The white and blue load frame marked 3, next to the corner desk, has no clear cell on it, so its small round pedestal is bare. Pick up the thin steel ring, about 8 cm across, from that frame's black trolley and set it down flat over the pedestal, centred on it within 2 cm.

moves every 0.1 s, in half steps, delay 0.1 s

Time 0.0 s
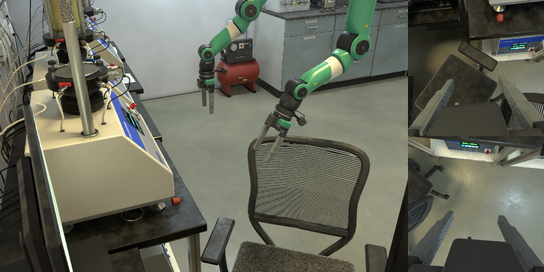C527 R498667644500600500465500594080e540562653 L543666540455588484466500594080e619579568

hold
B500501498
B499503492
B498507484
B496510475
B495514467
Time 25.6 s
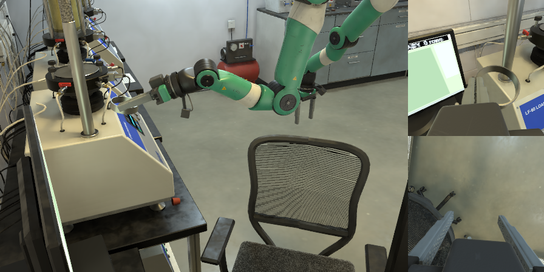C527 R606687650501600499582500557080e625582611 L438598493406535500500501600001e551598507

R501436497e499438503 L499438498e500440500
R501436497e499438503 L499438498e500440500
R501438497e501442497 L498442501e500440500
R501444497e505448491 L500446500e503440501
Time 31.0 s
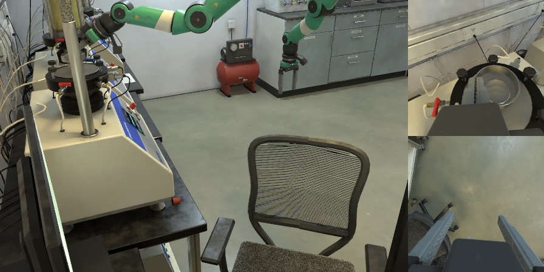C527 R593665688500600500582500557080e612561649 L382581564418557507509500600001e494551554

hold
L499502498
L498508496
L497512497
L497514497
L497514497
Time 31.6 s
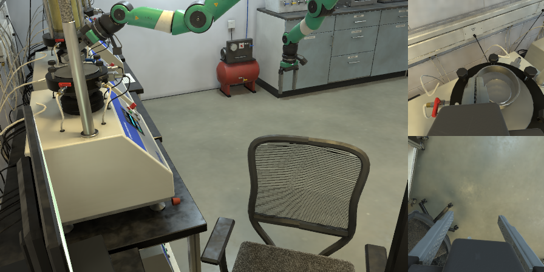C527 R593665688500600500582500557080e612561649 L382583563418557507509500600001e493550554

L499514498
L499514498
L500516500
L500500500
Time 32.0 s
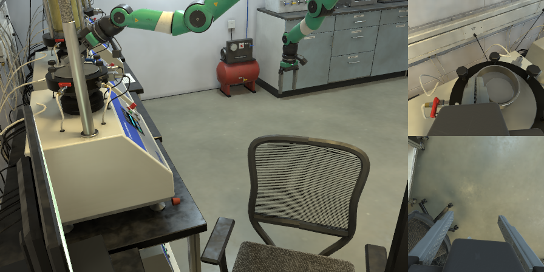C527 R593665688500600500582500557080e612561649 L382584563418556508509500600001e493550554

hold
hold
hold
hold
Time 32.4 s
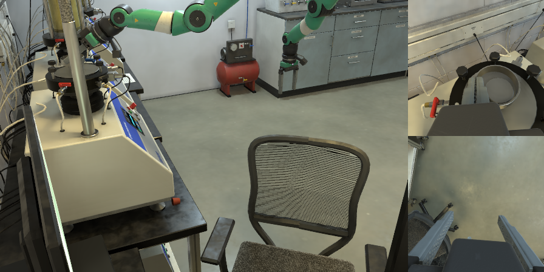C527 R593665688500600500582500557080e612561649 L382584563418557508509500600001e493550554

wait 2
L502500499
L503500501
L505500502
hold
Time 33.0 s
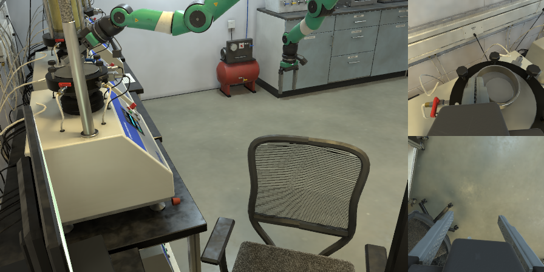C527 R593665688500600500582500557080e612561649 L382584563418557507509500600001e493550554

L503500503
hold
L503502501
L503504501
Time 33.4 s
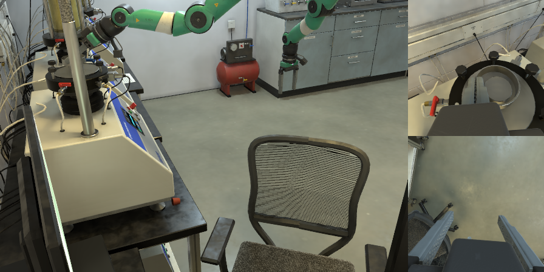C527 R593665688500600500582500557080e612561649 L382584563418557507509500600001e494551554

L503508501
L502510499
L502510499
L502510499
